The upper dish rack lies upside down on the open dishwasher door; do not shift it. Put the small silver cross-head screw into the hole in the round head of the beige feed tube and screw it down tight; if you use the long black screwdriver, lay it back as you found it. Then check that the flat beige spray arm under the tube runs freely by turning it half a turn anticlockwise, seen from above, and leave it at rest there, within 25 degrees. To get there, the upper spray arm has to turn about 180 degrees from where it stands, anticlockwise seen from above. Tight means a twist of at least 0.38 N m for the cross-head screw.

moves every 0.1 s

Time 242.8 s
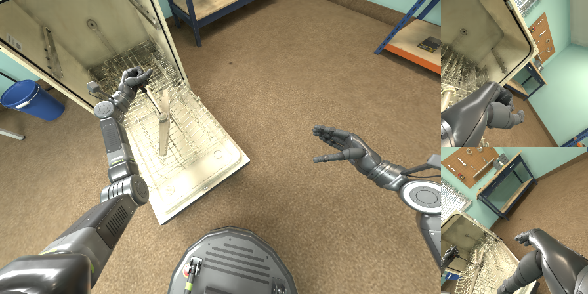C565 R561605297407524527531515594096t515488623i521606624m504606625r487607622l472604602e606598183 L417593377582505556556508418000t523462624i520465574m506466576r491469573l480469574e419603260

L489497512501459499500t500497500
L489494508502463500500
L488493507501465500500t500497500
L487494507501463499500l501499500
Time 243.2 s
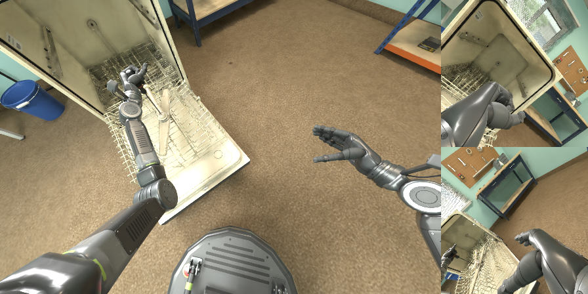C565 R561605297407524527531515594096t515488623i521606624m504606625r487607622l472604602e606598183 L410590382543503590590509457000t524464625i519464575m506466576r491469573l480469575e440608258

L485497506500459499500t500497500
L485501504499457500500
R500499499 L488502502499457500500e554441538
L489502500499459500500e521453532
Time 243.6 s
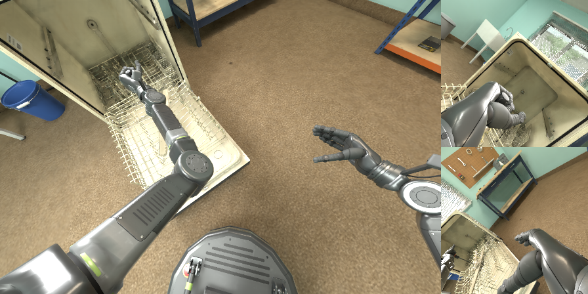C565 R561605297407524527531515594096t515488623i521606624m504606625r487607622l472604602e606598182 L401590383486501599599509514000t524466625i519464575m506466576r491469573l480468574e470590271

L489502498499462499500t499496500e496468528
L488501497499466499500e476477527
L490501496499472499500t499496499e467482525
L494500497499484499500l502500500e475488516
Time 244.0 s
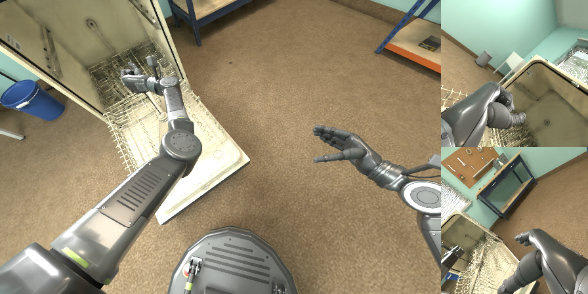C565 R561605296407524527531515594096t515488623i521606624m504606625r487607622l472604602e606598182 L395591381445502584584509554000t524467626i519464575m506466576r491469573l480468574e464580281

hold
Ll502501500
hold
Ll502500499
hold
Ll501499499
L499498500l501498499
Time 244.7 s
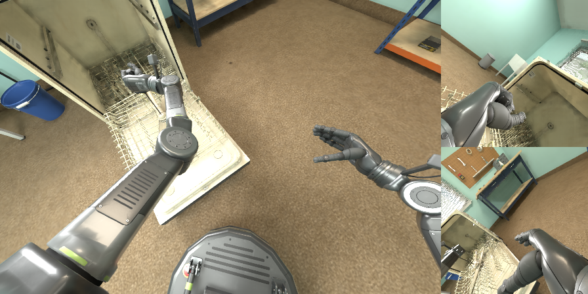C565 R561605297407524527531515594096t515488623i521606624m504606625r487607622l472604602e606598182 L395591381444503583583509555000t523466625i519465575m506466576r491469573l481468574e462579283

hold
hold
Ll502499500
L499499498l502500501
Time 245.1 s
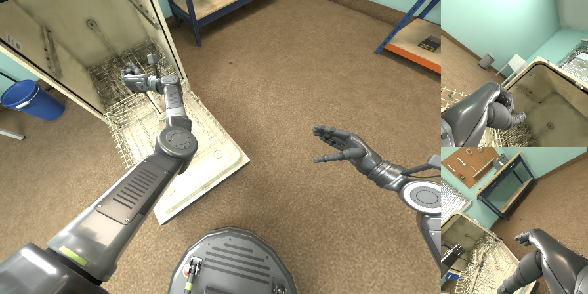C565 R561605297407524527531515594096t515488623i521606624m504606625r487607622l472604602e606598182 L395591381444503583583509555000t523466625i519465575m506466576r491469573l480467574e462579283

Li501499495m500499495r500499495l502500495
Lm500500493r500500492l502502491
Li500499495m500499494l502502491
Li500499496m500499494r499499494l502501491
